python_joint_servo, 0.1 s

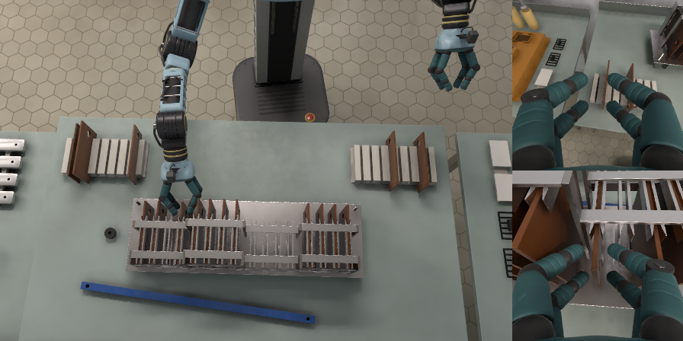R joints 31 26 -2 86 25 -63 95, 682 -376 130, 80 -2 -60, -6 -100 -4, 25, tips 18 -22 131, 19 19 131, -19 19 131, -19 -19 131. L joints 5 47 21 141 46 -90 115, 475 334 271, 82 0 -57, 0 -100 0, 21, tips 19 18 131, 19 -18 131, -19 -19 131, -19 19 131. Torso joints 712. Base. Camera 962 -206 1243, -31 3 -95, 11 99 -1
right.servo_j([0.536, 0.459, -0.034, 1.500, 0.433, -1.098, 1.650])
right.gripper.move(0.025)
right.move_thumb(0.018, -0.022, 0.131)
right.move_index(0.019, 0.019, 0.131)
right.move_middle(-0.019, 0.019, 0.131)
right.move_ring(-0.019, -0.019, 0.131)
left.servo_j([0.092, 0.825, 0.370, 2.463, 0.800, -1.569, 2.007])
left.gripper.move(0.021)
left.move_thumb(0.019, 0.018, 0.131)
left.move_index(0.019, -0.018, 0.131)
left.move_middle(-0.019, -0.019, 0.131)
left.move_ring(-0.019, 0.019, 0.131)
torso.move(0.712)
base.move(0.000, 0.000, 0.000)

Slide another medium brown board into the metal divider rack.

right.servo_j([0.367, 0.475, 0.019, 1.761, 0.355, -1.178, 1.755])
right.gripper.move(0.027)
right.move_thumb(0.018, -0.024, 0.131)
left.servo_j([0.091, 0.825, 0.372, 2.466, 0.801, -1.571, 2.009])
left.move_middle(-0.019, -0.020, 0.131)
base.move(0.000, 0.000, 0.001)
